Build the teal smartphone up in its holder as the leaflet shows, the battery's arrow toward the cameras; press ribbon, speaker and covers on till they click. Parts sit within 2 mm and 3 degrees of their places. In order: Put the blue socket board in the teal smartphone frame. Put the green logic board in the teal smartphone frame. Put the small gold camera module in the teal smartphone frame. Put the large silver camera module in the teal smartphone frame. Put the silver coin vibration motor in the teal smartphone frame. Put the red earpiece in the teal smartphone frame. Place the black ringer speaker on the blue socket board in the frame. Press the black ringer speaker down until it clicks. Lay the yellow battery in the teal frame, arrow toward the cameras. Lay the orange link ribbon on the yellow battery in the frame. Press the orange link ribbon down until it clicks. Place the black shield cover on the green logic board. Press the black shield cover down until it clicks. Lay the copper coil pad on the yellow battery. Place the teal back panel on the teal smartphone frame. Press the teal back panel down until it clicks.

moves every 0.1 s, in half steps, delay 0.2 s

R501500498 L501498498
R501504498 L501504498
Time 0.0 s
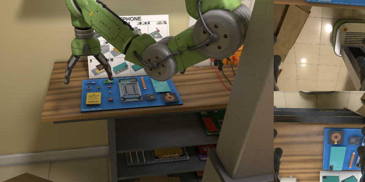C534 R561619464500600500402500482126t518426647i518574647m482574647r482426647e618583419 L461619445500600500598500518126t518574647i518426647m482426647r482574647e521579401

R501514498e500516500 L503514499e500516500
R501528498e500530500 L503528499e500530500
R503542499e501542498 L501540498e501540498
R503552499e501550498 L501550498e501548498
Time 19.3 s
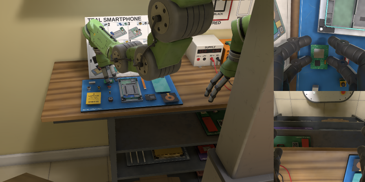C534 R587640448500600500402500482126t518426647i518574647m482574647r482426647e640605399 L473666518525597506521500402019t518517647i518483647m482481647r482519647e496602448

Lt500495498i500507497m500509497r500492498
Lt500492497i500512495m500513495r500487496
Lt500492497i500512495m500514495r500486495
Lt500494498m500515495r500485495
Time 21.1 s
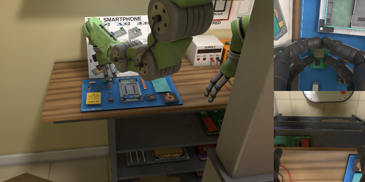C534 R587640448500600500402500482126t518426647i518574647m482574647r482426647e640605399 L473662518525597506521500402000t518508644i518495643m482484647r482518647e496601448

L501486498
L501492498
hold
hold
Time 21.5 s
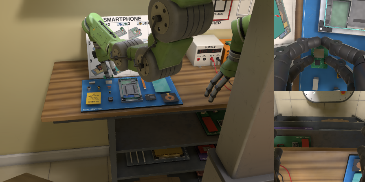C534 R587640448500600500402500482126t518426647i518574647m482574647r482426647e640605399 L473659518525597506521500402000t518508644i518495643m482484647r482518647e496600448

L521494496
L544492491499502502500
L574494482500506504500
L595500478500508504500
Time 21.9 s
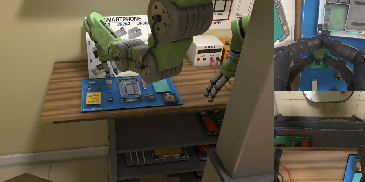C534 R587640448500600500402500482126t518426647i518574647m482574647r482426647e640605399 L477658517525597505521500402000t518508644i518495643m482484647r482518647e499601446

L581510479498508503500e543528474
L554514487e527520485
L524510495e510510494
L505504498
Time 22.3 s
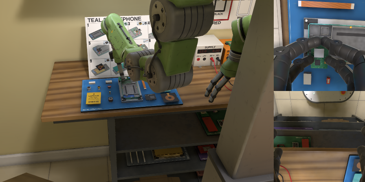C534 R587640448500600500402500482126t518426647i518574647m482574647r482426647e640605400 L493660513522598504516501401000t518508644i518495643m482484647r482518647e508607440

hold
hold
hold
L502504497500502500500
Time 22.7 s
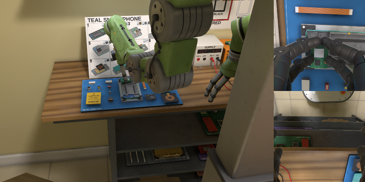C534 R587640448500600500402500482126t518426647i518574647m482574647r482426647e640605400 L494660513523597504516500401000t518508644i518495643m482484647r482518647e509607440

L502510497
L501510498
hold
L501500498
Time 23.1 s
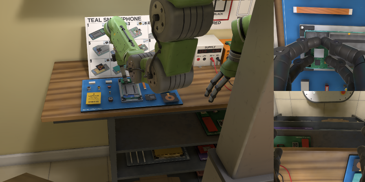C534 R587640448500600500402500482126t518426647i518574647m482574647r482426647e640605400 L494662513523597503515500401000t518508644i518495643m482484647r482518647e509607440

hold
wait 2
L501498498499500502500t500499499i500501499m500513494r500487495
Lt500505501i500494501m500506497r500494497
Lt500511502i500486503m500498499r500501499
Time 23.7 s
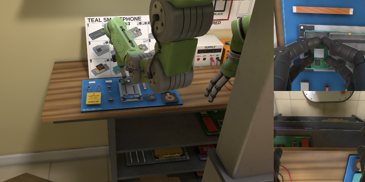C534 R587640448500600500402500482126t518426647i518574647m482574647r482426647e640605400 L494662513522597503515500401000t518508644i518495643m482484647r482518647e509608440

Lt500512503i500484504m500495500r500504500
Lm500495500
Li500494501
Lt500501500
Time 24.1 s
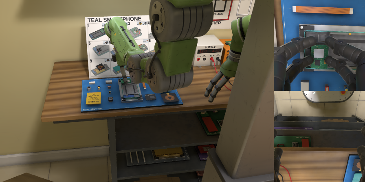C534 R587640448500600500402500482126t518426647i518574647m482574647r482426647e640605400 L494662513522598503515499401021t518519646i518482646m482481646r482519646e509607440

hold
hold
L501496498
L501492498
L501490498
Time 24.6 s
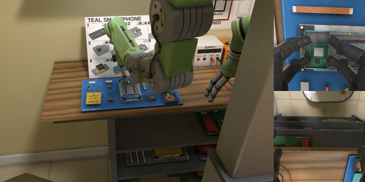C534 R587640448500600500402500482126t518426647i518574647m482574647r482426647e640605400 L494662513522598503515500401026t518521647i518479647m482478647r482521647e509607440

hold
hold
hold
hold
L501490498t500495500i500505500m500506500r500495500
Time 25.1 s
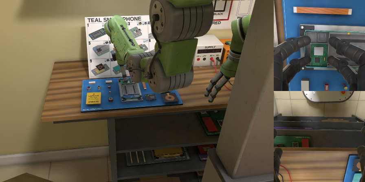C534 R587640448500600500402500482126t518426647i518574647m482574647r482426647e640605400 L494661513522598503515500401026t518521647i518479647m482478647r482521647e509607440

L498482499i500510500m500510500
L485480494500498500500t500495500i500505500m500505500r500495500
L466482487502494501500t500495500i500505500m500505500r500495500
L436486480501488503500t500495500i500503500m500503500r500495500
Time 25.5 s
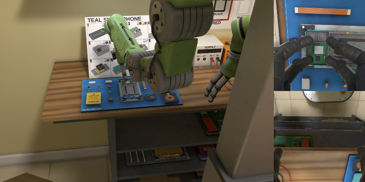C534 R587640448500600500402500482126t518426647i518574647m482574647r482426647e640605400 L493658513522598503515500401015t518516647i518485647m482485647r482517647e508606440

L410490472500484504500t500496499i500507498m500508498r500493498
L399498468499484506500t500486493i500521490m500522490r500479490
L400504469499484506500t500499500i500501500m500500501r500499500
L426510476498486503500i500495502m500495502
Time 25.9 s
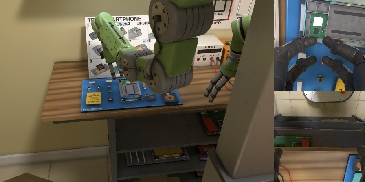C534 R587640448500600500402500482126t518426647i518574647m482574647r482426647e640605400 L472657507518598505527500404000t518507644i518495643m482495644r482507644e502604438

L455514486499492502500t500504502
L481508494t500502501
L496502495501498503500
hold
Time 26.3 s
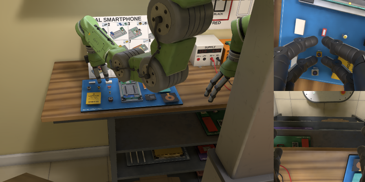C534 R587640448500600500402500482126t518426647i518574647m482574647r482426647e640605400 L463659504518598506532500405006t518511646i518489646m482489646r482511646e497604438

hold
hold
hold
L501508498
L501518498500502500500
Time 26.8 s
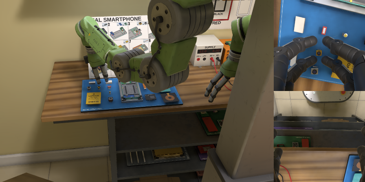C534 R587640448500600500402500482126t518426647i518574647m482574647r482426647e640605400 L463659504516598506533500406007t518511647i518489646m482489646r482511646e497604438

L501520498
L501518498
L500512500
L503506499
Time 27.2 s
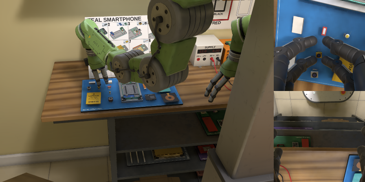C534 R587640448500600500402500482126t518426647i518574647m482574647r482426647e640605400 L463663504517598506532500405007t518511647i518489646m482489646r482511646e497606438

L503502499
hold
hold
Lt500497500i500502501m500502500r500498500
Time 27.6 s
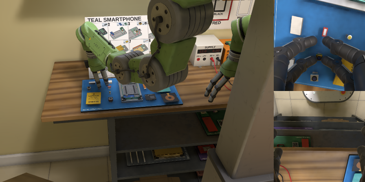C534 R587640448500600500402500482126t518426647i518574647m482574647r482426647e640605400 L463665504517598506532500405007t518511647i518489646m482489646r482511646e497606438

Lt500495500i500504501m500505500r500496500
Lt500495500r500495500
Lt500495500i500506500m500505500r500495500
L501498498t500499500i500502499m500501500r500499500
L501498498t500496498i500507497m500506497r500494497
